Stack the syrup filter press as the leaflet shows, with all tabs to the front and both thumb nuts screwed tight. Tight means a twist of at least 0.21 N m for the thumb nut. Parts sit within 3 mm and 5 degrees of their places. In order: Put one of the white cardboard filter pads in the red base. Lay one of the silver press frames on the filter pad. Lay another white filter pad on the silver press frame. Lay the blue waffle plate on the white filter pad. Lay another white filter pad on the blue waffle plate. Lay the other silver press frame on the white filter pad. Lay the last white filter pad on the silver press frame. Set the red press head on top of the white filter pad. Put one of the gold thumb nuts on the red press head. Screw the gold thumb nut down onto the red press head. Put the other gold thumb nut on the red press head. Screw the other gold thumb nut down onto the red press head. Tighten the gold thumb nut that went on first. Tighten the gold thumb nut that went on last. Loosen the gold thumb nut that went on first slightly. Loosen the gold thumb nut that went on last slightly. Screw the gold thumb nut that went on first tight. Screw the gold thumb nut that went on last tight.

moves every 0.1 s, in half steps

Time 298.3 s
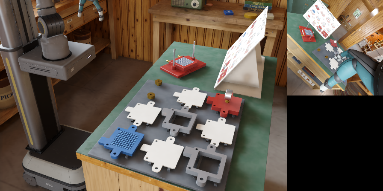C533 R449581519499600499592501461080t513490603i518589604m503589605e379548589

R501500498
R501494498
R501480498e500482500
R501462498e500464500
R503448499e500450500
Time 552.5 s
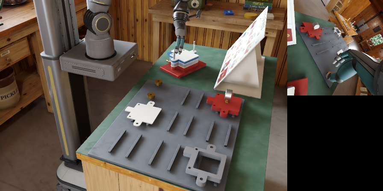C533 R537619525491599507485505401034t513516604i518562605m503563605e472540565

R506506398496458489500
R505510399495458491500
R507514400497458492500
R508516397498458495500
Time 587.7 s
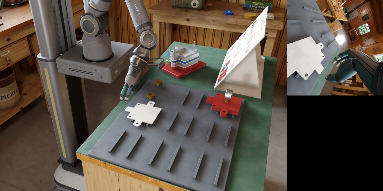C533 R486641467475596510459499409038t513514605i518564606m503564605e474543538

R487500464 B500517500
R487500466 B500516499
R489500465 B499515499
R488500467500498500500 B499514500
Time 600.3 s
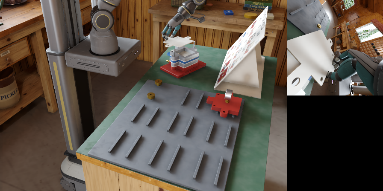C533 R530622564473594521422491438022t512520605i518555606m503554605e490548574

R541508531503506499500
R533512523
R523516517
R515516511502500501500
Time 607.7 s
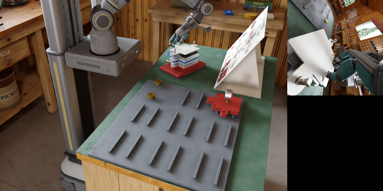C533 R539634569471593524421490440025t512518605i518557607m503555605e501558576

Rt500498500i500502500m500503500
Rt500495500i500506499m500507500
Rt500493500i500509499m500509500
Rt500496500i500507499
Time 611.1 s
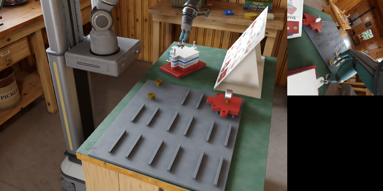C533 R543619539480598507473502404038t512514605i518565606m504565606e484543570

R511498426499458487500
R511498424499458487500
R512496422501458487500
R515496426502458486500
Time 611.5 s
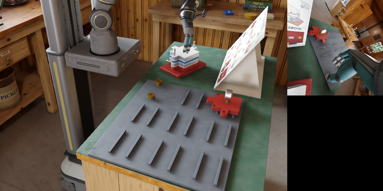C533 R545619526486599503498503400038t512514605i518565606m504565606e478540567

R517498427501458487500
R520502430499458487500
R523504432499458488500
R527506433500458489500
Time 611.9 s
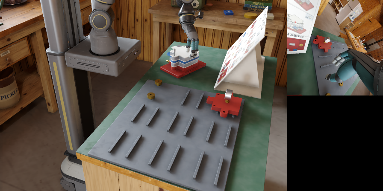C533 R549619514493600501523503403038t512514605i518565606m504565606e475539564

R530508432501458492500
R537510431501458494500
R541512431501458494500
R545516432500456496500
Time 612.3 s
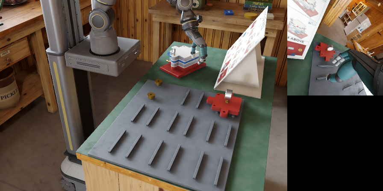C533 R554621504496600500544502410038t512514605i518565606m504565606e478541559

R548522431502456496500
R554524432501456498500
R558526432501458498500
R560526432501456498500
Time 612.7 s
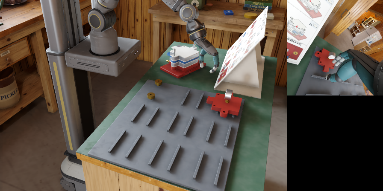C533 R563625491497600499568502427038t512514605i518565606m504565606e483547548

R558526432501458498500
R554524436501458498500
R550522441502462496500
R541518452502466496500
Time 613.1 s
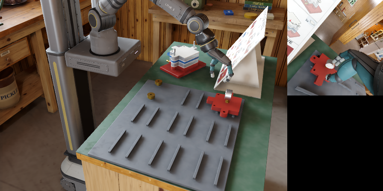C533 R573629481497600499584502446038t512514605i518565606m504565606e487558533

R535516461502472496500
R528512471501480498500
R520510478501486498500
R512506488
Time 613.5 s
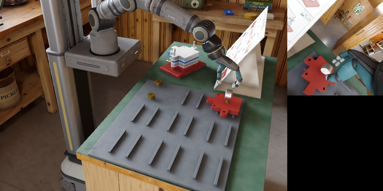C533 R578631475498600499590501457038t512514605i518565606m504565606e489568525

R505502493501496498500
hold
hold
hold
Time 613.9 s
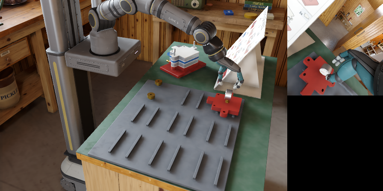C533 R579632474499600499592501460038t512514605i518565606m504565606e489569524

hold
hold
R499500502
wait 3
R502504501
R503510499
R507518499
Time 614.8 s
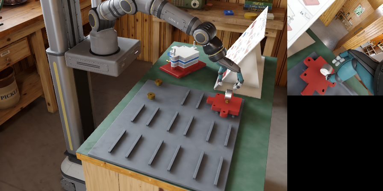C533 R579632474499600499592501460038t512514605i518565606m504565606e490569524

R508524497
R507528499
R504528500
R502528501
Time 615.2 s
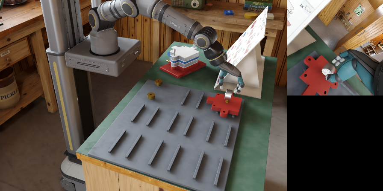C533 R580636474499600499592501460038t512514605i518565606m504565606e491572524

R500526500
R500522500
R500516500
R502510501
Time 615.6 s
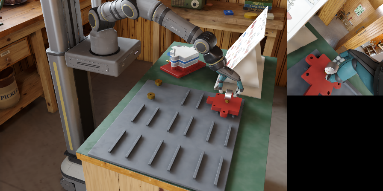C533 R580641474499600499592501460038t512514605i518565606m504565606e491574523

hold
hold
hold
R501500498t500503500i500497500m500497500
Rt500505500i500494500m500494500
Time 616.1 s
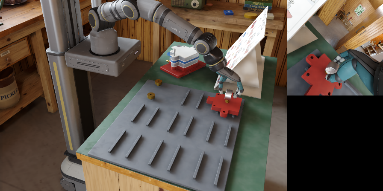C533 R580641474499600499592501460038t512514605i518564606m504565606e492574523

Rt500505500
R501500498t500505500i500494500m500494500
Rt500505500i500494500m500494500
Rt500505500i500494500m500494500
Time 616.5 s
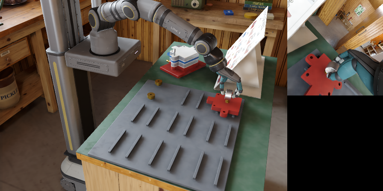C533 R580642474499600499592501460024t512520605i518557606m504557606e492575523

Rt500505500i500494500m500494500
Rt500505500i500499500m500499500
Rt500502499i500497499m500498499
Rt501513496i499490497m500494498
Rt503525490i499481493m500490496
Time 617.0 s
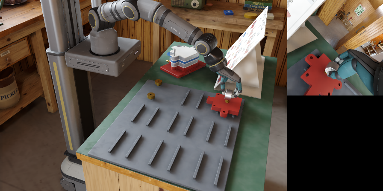C533 R581642474499600499592501460019t513523605i518555606m504555606e492575523

Rt504532485i499477490m500487494
hold
Ri499477490
Rm501487495
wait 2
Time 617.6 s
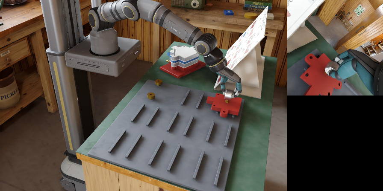C533 R580642473499600499591501460016t513524604i520552606m504553606e492575523

R499494502
R499490502
R499486502
R497480501
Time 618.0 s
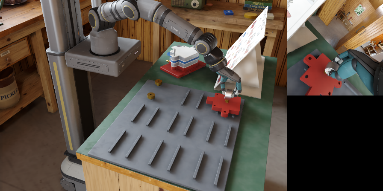C533 R580641474499600499591501460016t513524604i520552605m505553606e492574523

R496476500
R496476500
R496476500
R497480501t505532485m499487494
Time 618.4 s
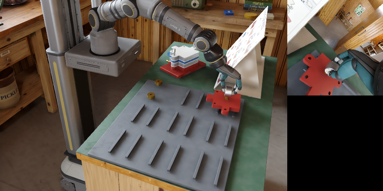C533 R580638474499600499592501460016t512524604i520552605m505553606e491572524

hold
hold
hold
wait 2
R495488502
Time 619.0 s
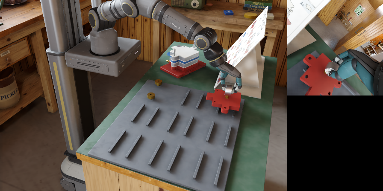C533 R580637474499600499592501460016t512524604i520552605m504553606e491572524

R491482505499500502500
R484472506499502502500
R479464508499504502500t506533485
R471452511497506501500
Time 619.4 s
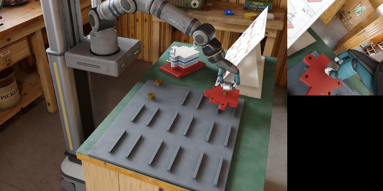C533 R578634475498600499591501459016t513524604i520552605m504553606e489568525

R465442515497508501500
R459436524497508501500
R455436533497510501500
R454442545500512500500e457432544
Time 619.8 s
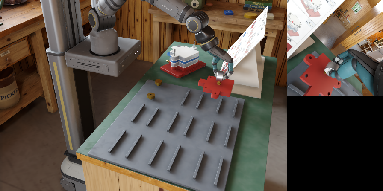C533 R570623479498600497589500454016t513524604i520552605m504553606e484557530

R453450553500516500500
R451456562500516500500
R451460568499518502500
R453464573501518503500
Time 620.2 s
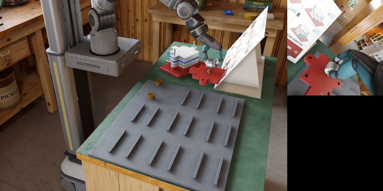C533 R562616490498600497584500445016t513524605i520552605m504553606e476546541

R455466577501518503500
R459468578502516501500
R463470580500516500500
R468474582500516500500
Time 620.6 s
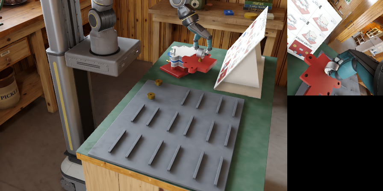C533 R556611503498600497578500437016t514524605i520552605m504553606e470539553

R473480586499516502500
R477486588501514503500
R479490587502514501500t506533484i496477489
R479492587502514501500
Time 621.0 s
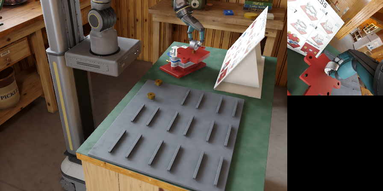C533 R552610516497600497573500431016t514524605i520552605m504553606e463536562

R481494588500514500500
R487496590500512500500
R491496590500512500500t502533485i499478490m501490495
R494498589502512501500
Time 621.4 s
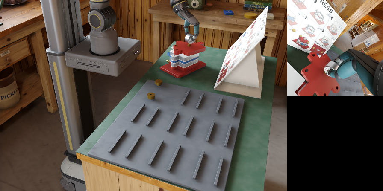C533 R549609534497600497566500425015t517524605i515552605m504551605e458535567

R492498588502514501500
R490500587501512503500t500533484i503479491m500492496
R489500585499512502500
R490500577500510500500
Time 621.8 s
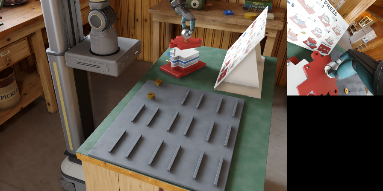C533 R548610547497600498561500421014t518524604i513552605m504550604e457535570

R493500567500510500500t498532485
R498506549
R504514535502504501500t497532485
R508518521
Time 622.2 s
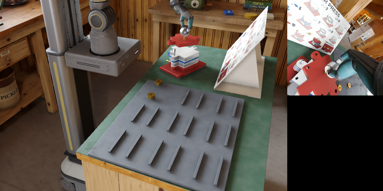C533 R548612558497600498558500418014t517524604i513552605m504550604e458535570

R509516510t496532484i504478490
R505508504
hold
R501498498t498532485
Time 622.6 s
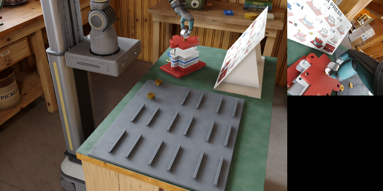C533 R549614559497600498557500418016t511524604i515552605m504553605e460535570

hold
Rt503531486m500488495
hold
hold
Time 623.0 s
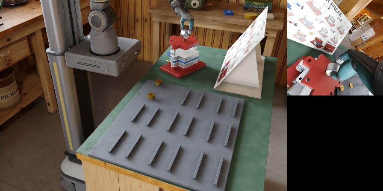C533 R549614559497600498557500418016t507525604i515552605m504554605e460535569

Rt507531486i502479491m500487494
hold
R499496497
Rt508532486
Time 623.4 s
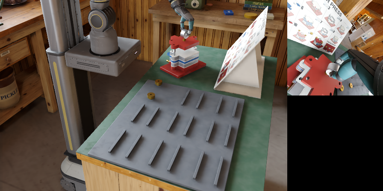C533 R549614559497600498557500418016t508524604i513552605m503553605e460535569

hold
hold
R503498499
R505498502498502499500
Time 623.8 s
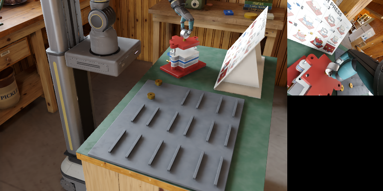C533 R549614559497600498557500418016t510524604i513552605m503553605e460535569

R507500503
R507500505496502498500
R505500504
R501500503498502499500
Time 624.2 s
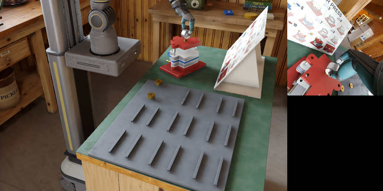C533 R550614560497600497556499417016t510524604i513552605m503552605e462536569

R500498500
hold
Ri503478490m500489496
hold
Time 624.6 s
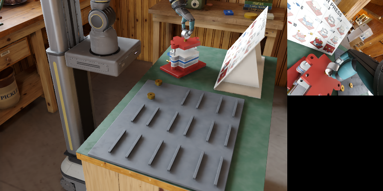C533 R550615560498600496556498417016t511524604i516552605m503553605e462536569

hold
R501496498500498500500i499479491
R501496498500496500500
R498496499502494501500
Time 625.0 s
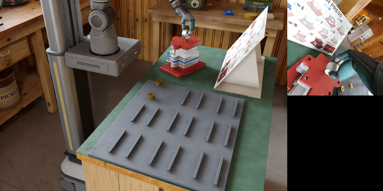C533 R550615560498600496557498418016t510524604i521551605m503553606e462536569

R498496499502494501500t505533485i496482492
R499496497502492501500
R501496498502492501500
R501496498501492503500t506533485i501479491
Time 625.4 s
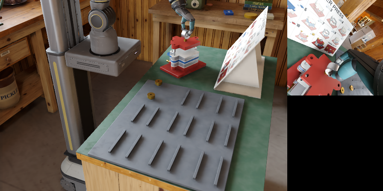C533 R550614560497600497561499420016t511524604i514552605m502552605e461536569

R503496499501492503500
R502496496502492501500
R502496496502494501500
R499496497502494501500
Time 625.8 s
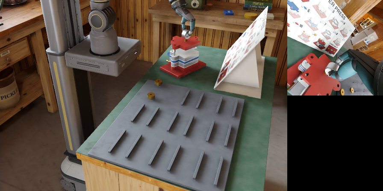C533 R550615560496600497564500423016t512524604i515552605m502552605e461535569

R498494499
hold
hold
hold
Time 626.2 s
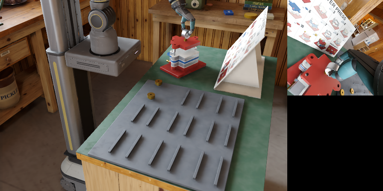C533 R550614560496600498565501424016t512524604i515552605m502552605e460535570

hold
hold
R499498497500498500500
R497498497
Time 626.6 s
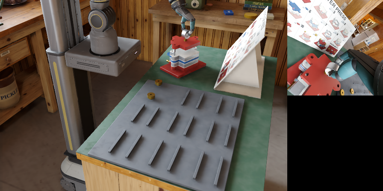C533 R550614560496600498565501424016t512524604i515552605m502552605e460535570

hold
R497496497500498500500t503533485i502478490m502489495
hold
hold
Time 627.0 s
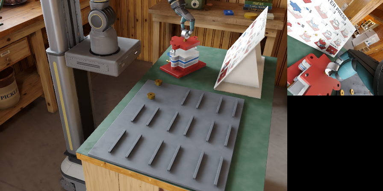C533 R549614559496600498566501425016t511524604i515552605m503552605e459535570

hold
hold
hold
R501498498500502500500
R501498498500504500500
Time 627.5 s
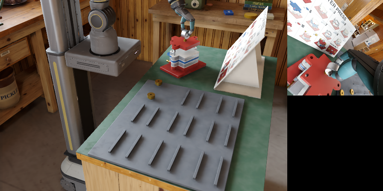C533 R549614559496600498566501425016t511524604i515552605m504552605e459535570

hold
R499498497
R499500497
R499504497
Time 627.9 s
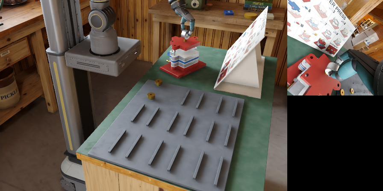C533 R549615559496600497565500424016t511524604i515552605m504552605e460535570

R501508498
R500508500
R500504500
hold
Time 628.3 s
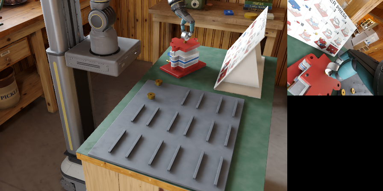C533 R549617559496600497565501424016t511524604i515552605m504552605e461535569

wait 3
R501498498
R500502500
R500508500
R497514501499500502500
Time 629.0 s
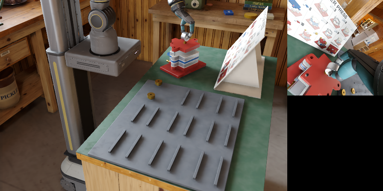C533 R549617560496600498565500424016t511524604i515552605m504552605e461536569

R500516500
R500516500
R501516498
R499516497
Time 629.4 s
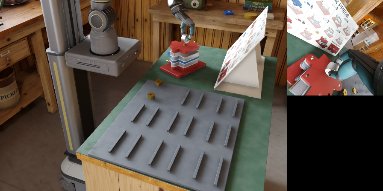C533 R550620560496600497565500424016t511524604i515552605m504552605e463536568

R497514497
R501508498498500499500
hold
hold
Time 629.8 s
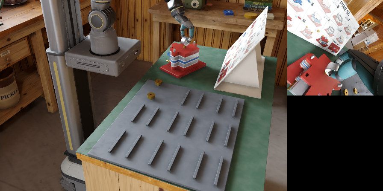C533 R550623560496600496565500424016t511524604i514552605m504552605e465536568

hold
hold
R499500497t501518495i502488496m500494498
Rt499500500i500499500m500499500
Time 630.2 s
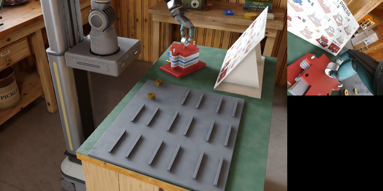C533 R550623560496600496565499424013t511526604i515550605m504552605e465536568

Rt500497500i500503500m500502500
Rt501495500i500505500m500505500
Rt501494500i501508500m500508500
Rt501490500i502512500m500512500
